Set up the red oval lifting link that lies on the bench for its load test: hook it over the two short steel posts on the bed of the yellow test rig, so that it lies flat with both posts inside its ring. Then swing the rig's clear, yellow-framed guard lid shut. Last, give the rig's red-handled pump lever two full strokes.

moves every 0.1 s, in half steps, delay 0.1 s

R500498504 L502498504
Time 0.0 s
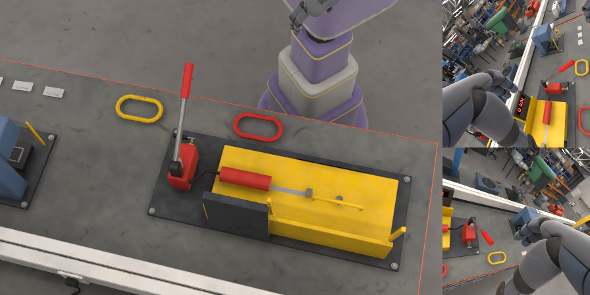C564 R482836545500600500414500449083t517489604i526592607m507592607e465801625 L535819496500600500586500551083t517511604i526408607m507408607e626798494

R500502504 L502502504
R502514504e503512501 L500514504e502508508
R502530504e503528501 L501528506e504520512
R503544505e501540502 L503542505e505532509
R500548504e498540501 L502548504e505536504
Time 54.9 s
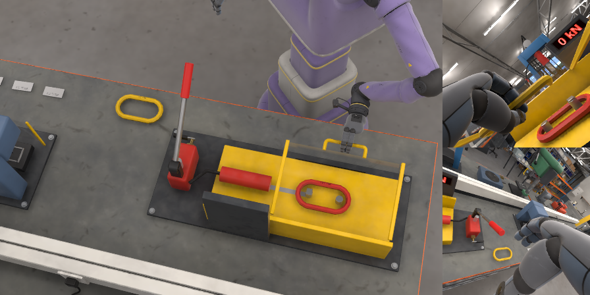C564 R482861545500600500414500449083t517489604i526592607m507592607e466824625 L568956467480560423515580558000t517464604i526456605m507456605e624893491

L502508504498500501500
L502506504496500502500
L500506504
L500508504497500499500
L500508504497500499500
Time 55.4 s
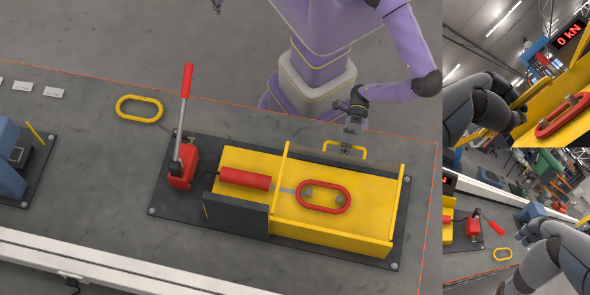C564 R482861545500600500414500449083t517489604i526592607m507592607e466824625 L568959467480558421514581557000t517466605i526456606m507456606e624896493

L499508503
L501508502498500501500
L502508504496500502500
L502508504
L501508502498500501500
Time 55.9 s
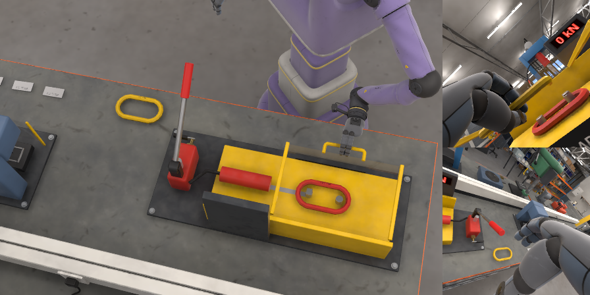C564 R482861545500600500414500449083t517489604i526592607m507592607e466824625 L568963467480556420514583555000t517466605i526456606m507456606e623899494

L501508502
L500506504498500501500
L500506504496500500500
L501508502
L501508502498500501500
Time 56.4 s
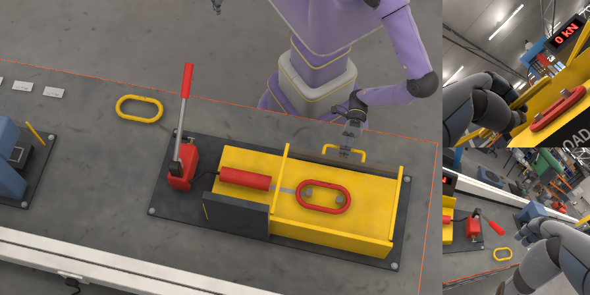C564 R482861545500600500414500449083t517489604i526592607m507592607e466824625 L568966467479554419514584553000t517466605i526456606m507456606e622902496

L501508502498500501500
L501508502
L501508502496500502500
L501508502
L501508502498500501500
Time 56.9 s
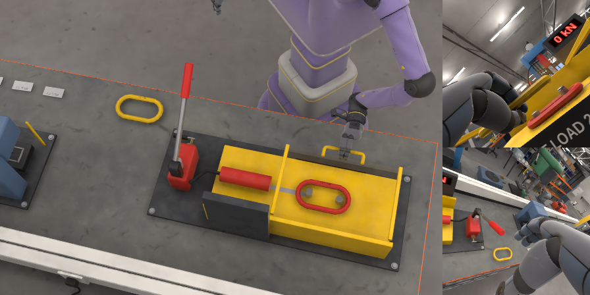C564 R482861545500600500414500449083t517489604i526592607m507592607e466824625 L568969466479552417513585551000t517465605i526456606m507456606e621905498

L501508502497500499500
L501508502
L501508502498500501500
L499506503498500501500
L499502503
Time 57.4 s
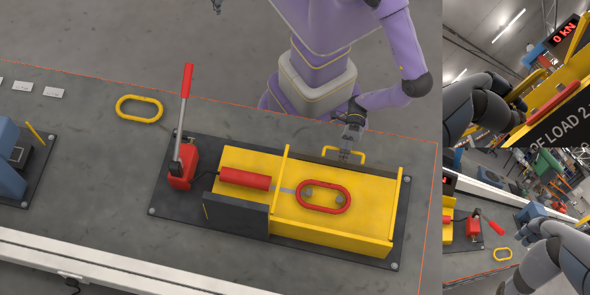C564 R482861545500600500414500449083t517489604i526592607m507592607e466824625 L568972466479551417513586549000t517465605i526456606m507456606e620908500

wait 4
L501498502
hold
L501498502
hold
hold
L500492504t500499500i500499500m500498501
L501486506t500511502i500488502m500488502
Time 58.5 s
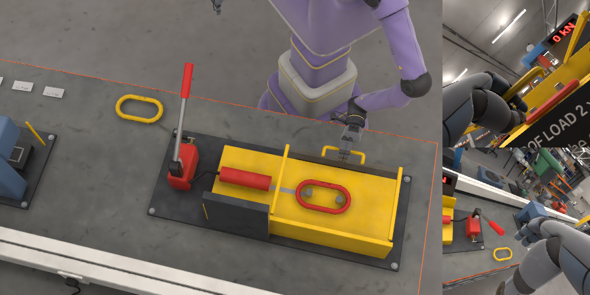C564 R482861545500600500414500449083t517489604i526592607m507592607e466824625 L568973466479550416513586549000t517465605i526455606m507455606e619909500

L502482508t499527502i500472502m500472502
L502480508t500534500i500469500m500469500
L503482505m500476499
L500482500i500479498m500481498
L499486498i500482498m500482498e508498502
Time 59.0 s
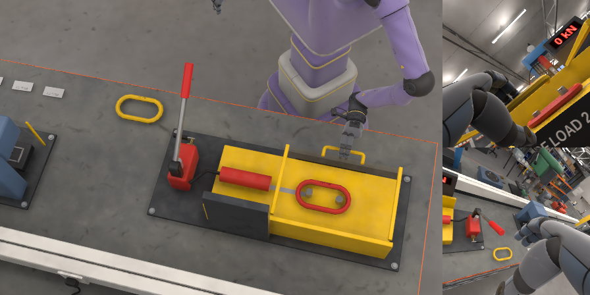C564 R482861546500600500414500449083t517489604i526592607m507592607e466824625 L569969468479551417513586549051t517496606i526429607m507429607e621907499

L500488500i500483498m500484498e511500508
L502488504i500485498m500486498e510500506
L502488508i500488499m500489499e511498503
L503484514e515498508
L506482524i500501501m500502501e520498512
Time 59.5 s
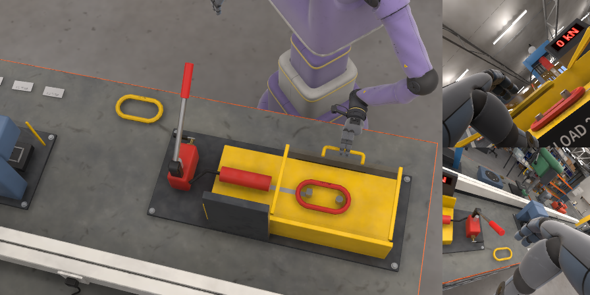C564 R482861545500600500414500449083t517489604i526592607m507592607e466824625 L569967470479550416513586549073t517500606i526411605m507411605e623906500

L511480533i500508502m500508502e521498514
L509476538i500509502m500509502e524496515
L502464538504508498500e531482506
L493452533508516498500e534466496
L478442527511522499500
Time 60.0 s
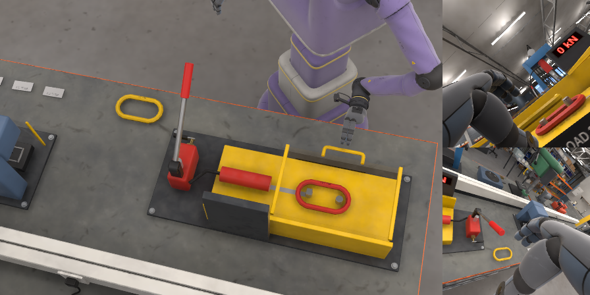C564 R482861545500600500414500449083t517489604i526592607m507592607e466824625 L570960478476553418515585550066t517500606i526419607m507419607e630904503

L464436521512524498500
L450432517514526497500
L440430516516528496500
L434432512516530496500
L432432509514530497500
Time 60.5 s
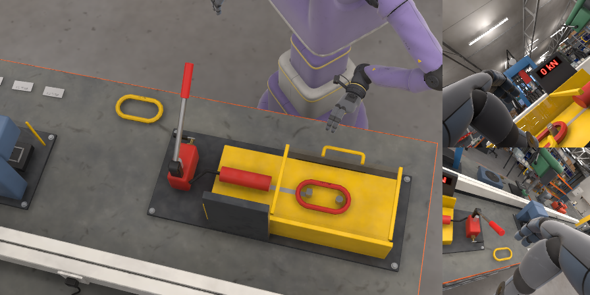C564 R482861545500600500414500449083t517489604i526592607m507592607e466824625 L557943483460564434530577556065t517500606i526419607m507419607e632889494

L431436507514530497500
L430438505516530496500
L428440504516530496500
L426444505516530496500
L426446505517528498500
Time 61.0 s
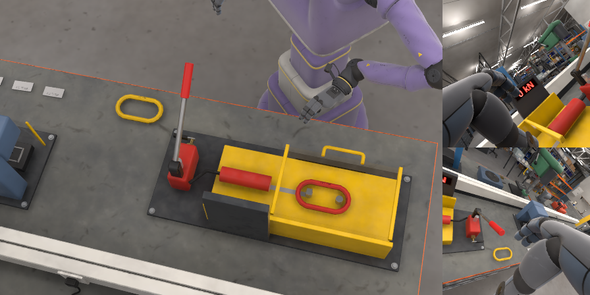C564 R482861545500600500414500449083t517489604i526592607m507592607e466824625 L537928484447573457549567556065t517500606i526419607m507419607e627871485

L425446504517528498500
L422448503516530496500
L420450504516530496500
L421452505516528496500
L422454507516528496500
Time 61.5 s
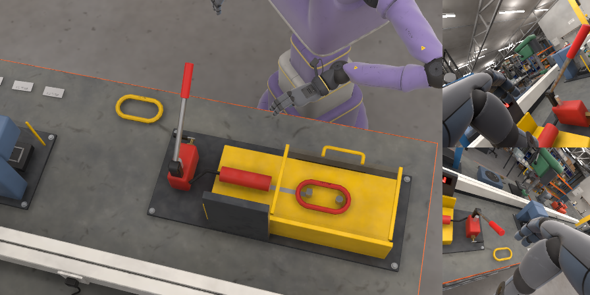C564 R482861545500600500414500449083t517489604i526592607m507592607e466824625 L516915485442580484565557550065t517500606i526419607m507419607e624866483

L424458506516528496500
L424460506517528498500
L421464510515528499500
L421466513514528497500
L419466514516528496500
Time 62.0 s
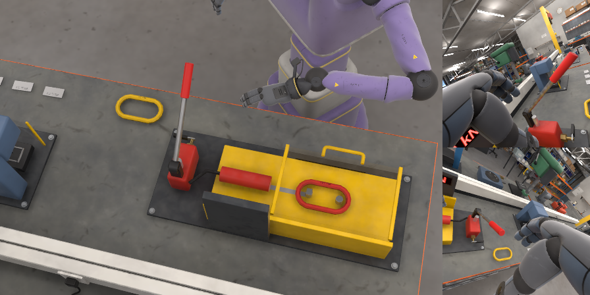C564 R482861545500600500414500449083t517489604i526592607m507592607e466824625 L495905487444582511578548539065t517500606i526419607m507419607e614879481

L416468513516528496500
L413472515516528496500
L411476520516530496500
L409484525516530496500
L410490527516530496500
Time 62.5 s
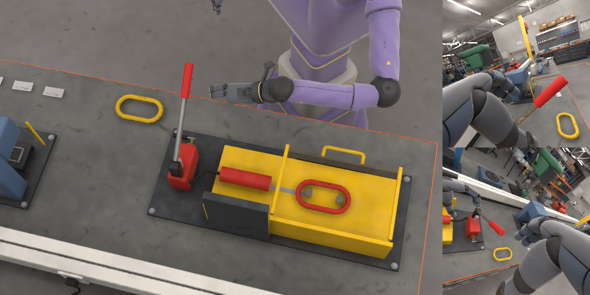C564 R482861545500600500414500449083t517489604i526592607m507592607e466824625 L471898491454581537589540523065t517500606i526419607m507419607e589882478

L417498531514528497500
L423504534515526499500
L436512534512522498500
L451516531510518497500
L465514523506514499500
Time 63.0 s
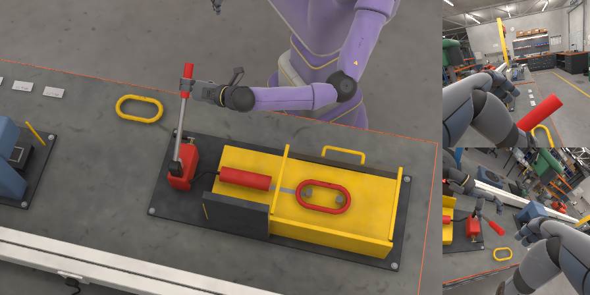C564 R481861545500600500414500449083t517489604i526592607m507592607e466824625 L451900499468575558593535506065t517500606i526419607m507419607e560887486

L478508518504508500500
L490504512503504501500
hold
hold
hold
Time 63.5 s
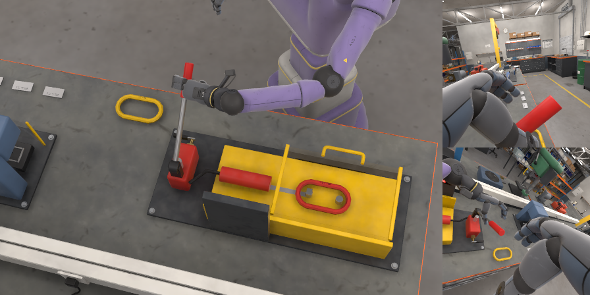C564 R482861545500600500414500449083t517489604i526592607m507592607e466824625 L446902502472573562594535502065t517500606i526419607m507419607e551887491

hold
L500498504t500498500i500501500m500501500
L499502507t500495500i500505500m500505500
L498506513t500495500
L496514518t500495500i500505500m500505500
L493522524t500498500i500501500m500501500
L491526530t500493500i500504500m500502500
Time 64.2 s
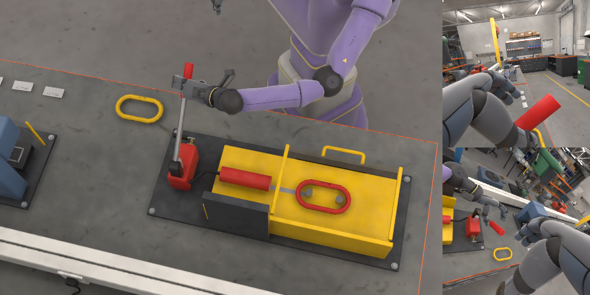C564 R482861545500600500414500449083t517489604i526592607m507592607e466824625 L445904504472573562594535502056t517496606i526424607m507424607e551889492

L492530532t500497500i500502500
L492530532t500493500i500506499m500503499
L492530532499500498500t500502500i500501500m500501500e487508514
L493528529e489506513
L493522526
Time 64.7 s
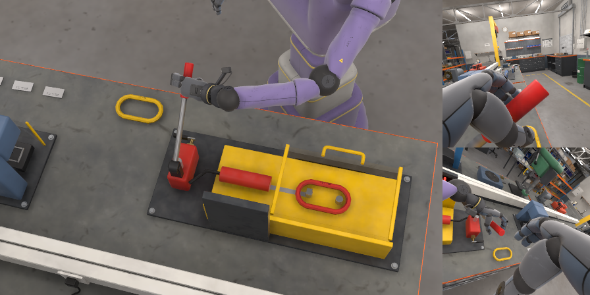C564 R482861545500600500414500449083t517489604i526592607m507592607e466824625 L443913511472573562594534502047t517490606i526427606m507427606e549893495

L495518521i500499500m500499500
L499510514
L499502507
L500498504
hold
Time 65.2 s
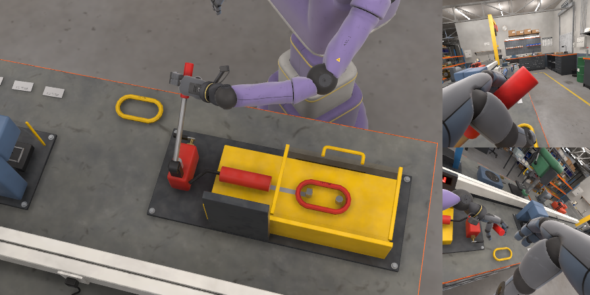C564 R482861545500600500414500449083t517489604i526592607m507592607e466824625 L441918515472574562594534502052t517493606i526426607m507426607e548894497

hold
Lt500495500i500505500m500505500
hold
Lt500495500i500505500m500505500
Lt500496500i500505500m500505500
Lt500496500i500505500m500505500
Lt500496500i500505500m500505500
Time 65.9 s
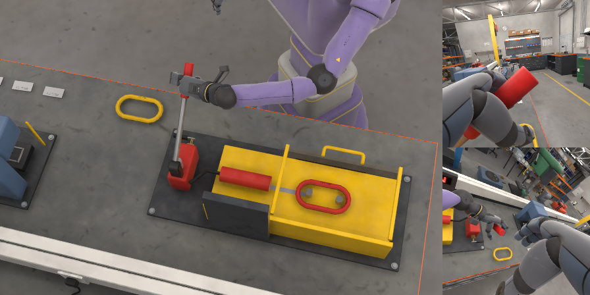C564 R482861545500600500414500449083t517489604i526592607m507592607e466824625 L441918515472574562594534502041t517488606i526432607m507432607e547894497

Lt500496500i500505500m500505500
Lt500496500i500505500m500505500
Lt500496500i500505500m500505500
Lt500496500i500505500m500505500
Lt499496500i500505500m500505500
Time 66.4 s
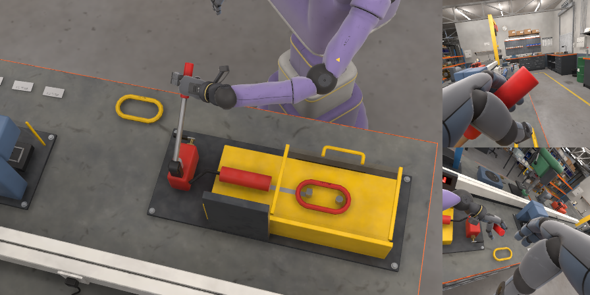C564 R482861545500600500414500449083t517489604i526592607m507592607e466824625 L441918515472574562594534502028t517483606i526439607m507439607e547894497

Lt499496500i500505500m500505500
Lt500495500i500505500m500505500
Lt500495500i500505500m500505500
Lt500495500i500505500m500505500
Lt500495500i500505500m500505500
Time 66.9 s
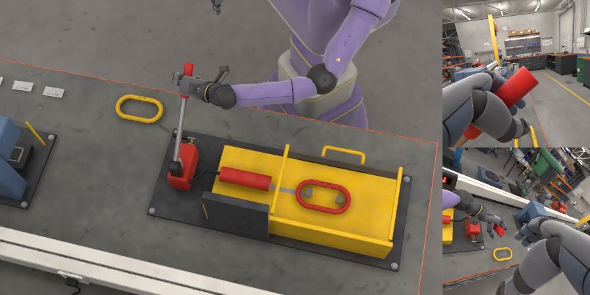C564 R482861545500600500414500449083t517489604i526592607m507592607e466824625 L441918515472574562594534502015t517477606i526447607m507447607e547894497

Lt500495500i500505500m500505500
Lt500495500i500505500m500505500
Lt500495500i500505500m500505500
Lt500495500
Lt500495500
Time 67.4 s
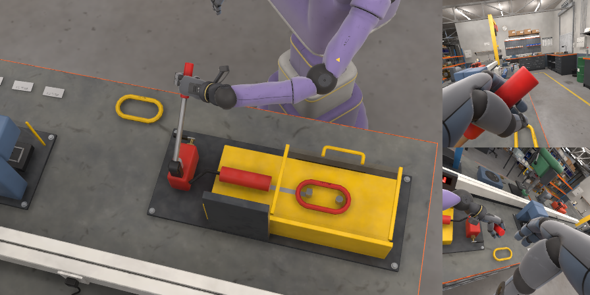C564 R482861545500600500414500449083t517489604i526592607m507592607e466824625 L441918515472574562594534502000t517470606i526454607m507454607e547894497

Lt500498500
Lt501491497i500506497m500503498
Lt502480491i500514492m500508496
Lt504471484i500520487m500512494
L505500504t502479490i500515492m500508496
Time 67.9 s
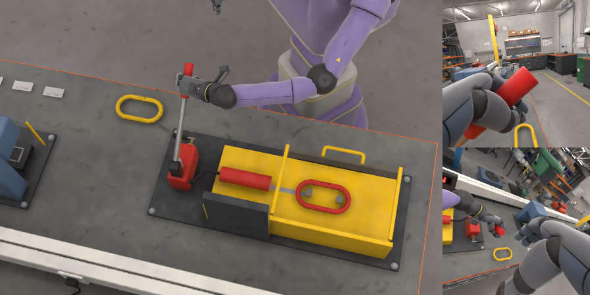C564 R482861545500600500414500449083t517489604i526592607m507592607e466824625 L441918515472573562594534502000t517464605i526458606m507458606e547894497

L506504503501500502500t502488495i500509495m500504498
L507506505t500496498i500502499m500499500
L506508506498500501500t499501500i500499500m500499501
L505510509496500500500
L505510509494500501500
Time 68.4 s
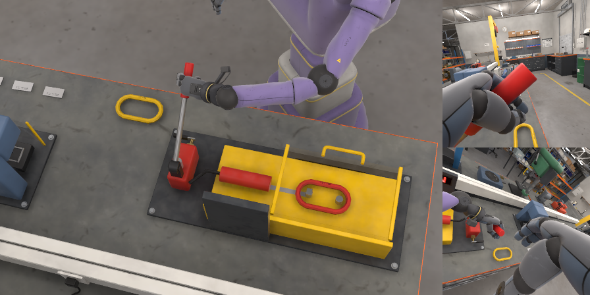C564 R482861545500600500414500449083t517489604i526592607m507592607e466824625 L442919515472573562594535501000t517465605i526457606m507457606e548896497

L505510509t500500499
L505510509496500502500
L505510509494500501500
L505510509494500501500
L505510509496500502500
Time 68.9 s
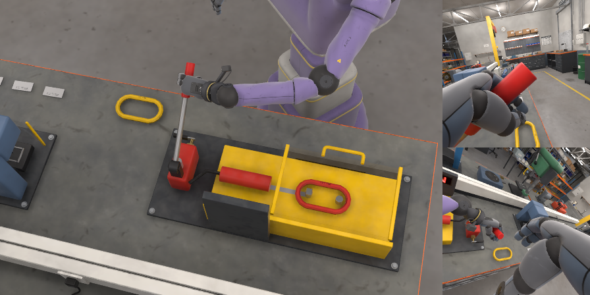C564 R482861545500600500414500449083t517489604i526592607m507592607e466824625 L442922517471576558593536500000t517466604i526457606m507457606e549897498

L505510509496500502500i500501500
L505510509494500501500
L504510507t499498500
L504510507496500502500i500501499
L505510509495500503500
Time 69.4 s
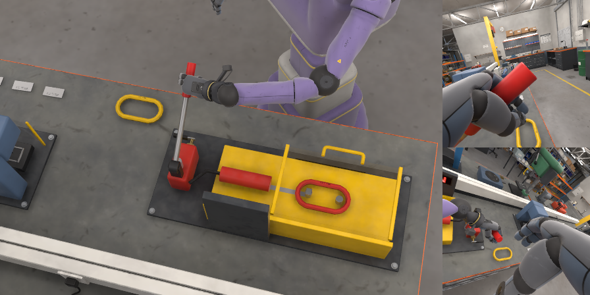C564 R482861545500600500414500449083t517489604i526592607m507592607e466824625 L442925518471578555593537498000t516466604i526457606m507457606e550898498

L506510508i500502499
L506510506496498502500
L505510509494498501500
L506512508494500501500
L506510506496500502500
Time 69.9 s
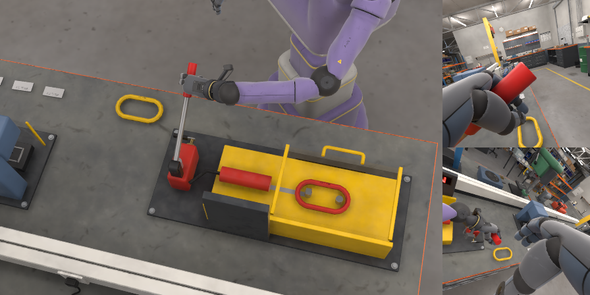C564 R482861545500600500414500449083t517489604i526592607m507592607e466824625 L442928519469580551593537497000t516466605i526457606m507457606e551899498

L506510506496500502500
L506510506495500503500
L506512506495500503500
L506512506496500502500
L506512506496500502500
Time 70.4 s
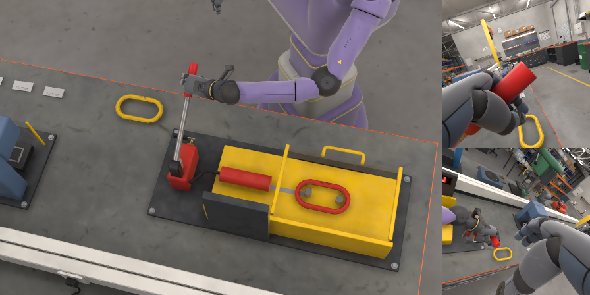C564 R481861545500600500414500449083t517489604i526592607m507592607e466824625 L443931520468582548592539495000t516466605i526457606m507457606e551900499

L506510506496498500500
L506510506494498501500
L505510504495500503500
L506512506496500502500
L506512506496500502500
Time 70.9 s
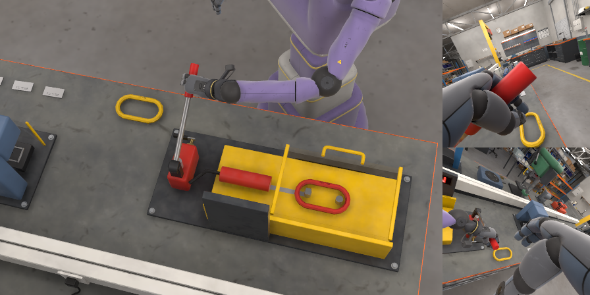C564 R481861545500600500414500449083t517489604i526592607m507592607e466824625 L443934521468584544592539493000t516466605i526457606m507457606e552901499

L505512504495500503500
L505512504
L506512506496498502500
L505512504496498500500e500500500
L506512503494500501500e499498498
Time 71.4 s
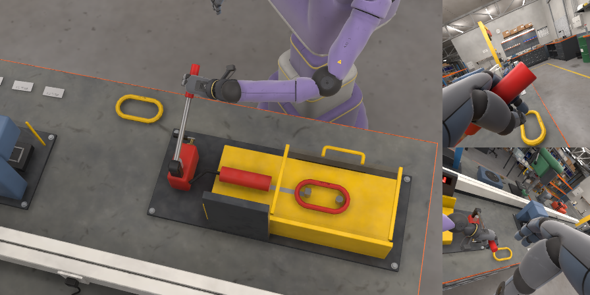C564 R482861546500600500414500449083t517489604i526592607m507592607e466824625 L443937522466585541591540492000t516466605i526457606m507457606e552902500

L506510503
L505512504496500502500
L505514504496500502500t500499499
L506512503495500503500
L506512503
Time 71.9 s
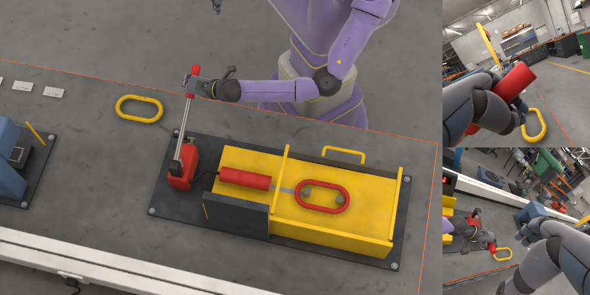C564 R482861546500600500414500449083t517489604i526592607m507592607e466824625 L443940522466586537591541490000t516466605i526457606m507457606e552902499

L505512504496498500500
L505512504494498501500
L506510503495500503500
L506514503496500502500i500502499
L505514504496500502500
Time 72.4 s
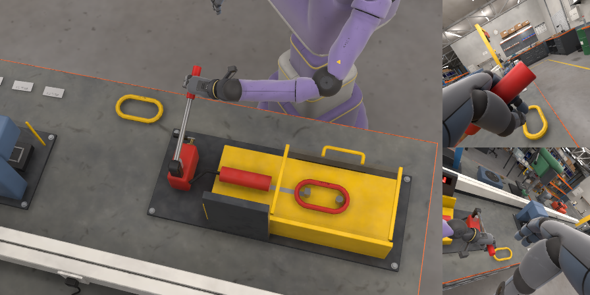C564 R482861545500600500414500449083t517489604i526592607m507592607e466824625 L443943523465587534590541488000t517466604i526457606m507457606e552903500

L506512503495500503500
L506512503
L506512503496500500500
L505510502
L505506502t499498500
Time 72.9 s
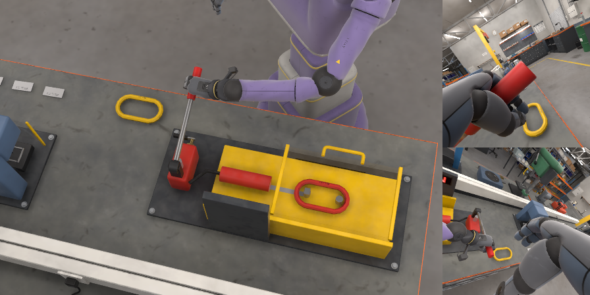C564 R481861546500600500414500449083t517489604i526592607m507592607e466824625 L443946523464588530590541486000t517466604i526458606m507458606e552904501

hold
hold
hold
L505502502499498503500
L503504501497498504500
L502508499496500502500
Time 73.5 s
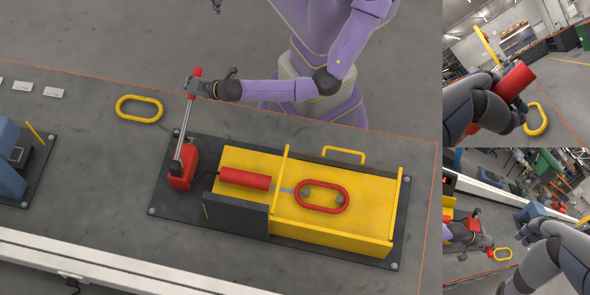C564 R481861546500600500414500449083t517489604i526592607m507592607e466824625 L443946523464588529590542486000t516466605i526457606m507457606e552904501

L504510500496500502500
L505512502496500502500
L505512502494500501500
L505512502
L505512502496498502500
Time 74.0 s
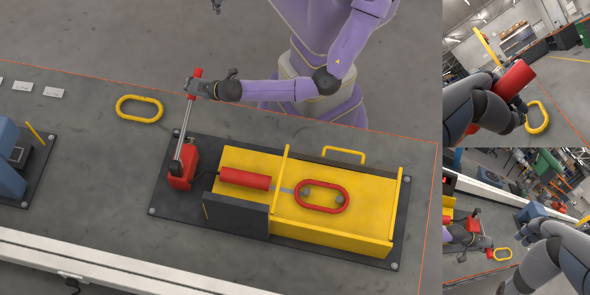C564 R481861546500600500414500449083t517489604i526592607m507592607e466824625 L443949523463589526589542484000t516466605i526457606m507457606e552905502

L504514503496498502500
L504512503495500503500
L505512502
L505514502496500500500
L505514502494500501500
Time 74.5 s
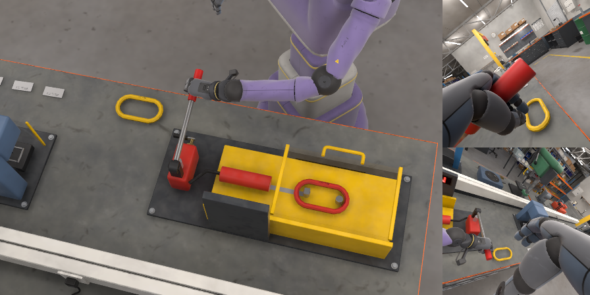C564 R481861545500600500414500449083t517489604i526592607m507592607e466824625 L443952523461589522589543483000t516466605i526457606m507457606e552906503

L505512502
L507514501496500502500
L507512501496498502500
L507514501495498503500
L507514501495500503500
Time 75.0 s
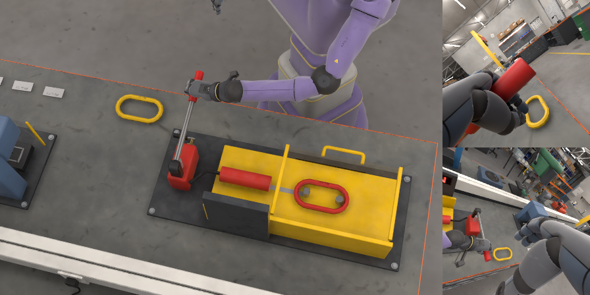C564 R481861546500600500414500449083t517489604i526592607m507592607e466824625 L443955523460590518588543481000t516466605i526457606m507457606e552907504

L507514501496500500500
L506512499496500500500
L504512500496500502500
L505512502496500502500
L507514501495500503500
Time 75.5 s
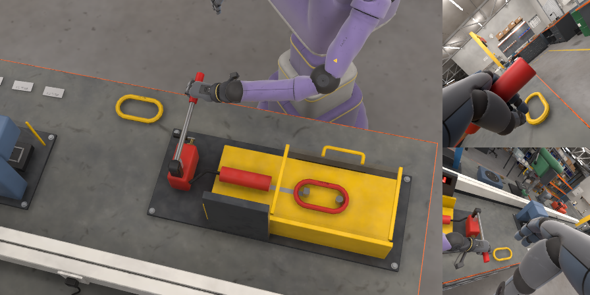C564 R482861546500600500414500449083t517489604i526592607m507592607e466824625 L443958523460590514588543479000t516466605i526457606m507457606e551908505

L506514499
L506514499496498502500t500499499
L506512499494498501500
L507512501
L507514501496500502500
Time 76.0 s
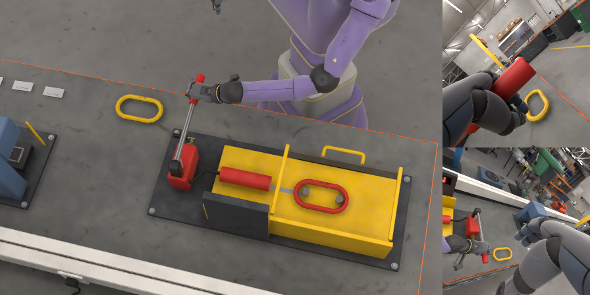C564 R481861546500600500414500449083t517489604i526592607m507592607e466824625 L443961522458590510588543478000t516466604i526457606m507457606e551909506

L506514499496500502500
L506514499495500503500
L506512499
L506512499496500500500
L506512499494500501500
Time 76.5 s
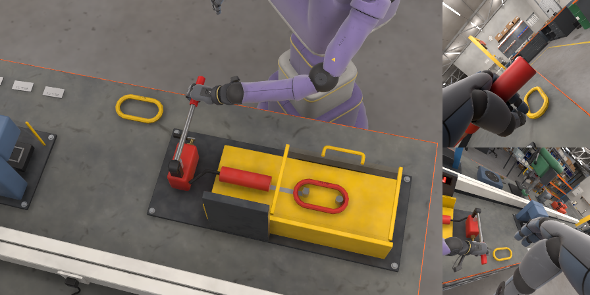C564 R481861546500600500414500449083t517489604i526592607m507592607e466824625 L442964522457590507587543476000t516466604i526457606m507457606e550910508

L506512499t499498500
L506512499496498502500
L506512499496498502500
L506512499496500502500
L506512499494500501500
